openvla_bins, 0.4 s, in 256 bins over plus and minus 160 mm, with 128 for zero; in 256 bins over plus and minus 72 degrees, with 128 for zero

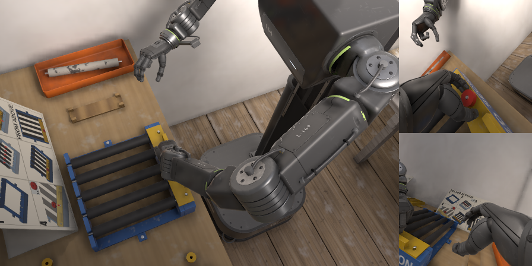R -149 -165 1133, -24 91 34, -74 6 -67, 50, tips 12 8 105, 20 70 106, 5 71 105, -9 33 56, -18 33 50. L -82 81 1125, -6 49 87, 28 84 -46, 44, tips 13 -10 105, 20 -67 105, 6 -67 105, -9 -34 55, -18 -33 50. Base. Camera 1905, 7 -48 -88

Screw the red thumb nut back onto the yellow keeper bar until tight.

128 128 128 128 128 128 158 128 128 128 128 128 128 128 128 128 128 128 128 128 128 128 127 127 128 131 115 104 140 128 128 128 128 128 128 128 128 128 128 128 128 128 128 128 128 128 128
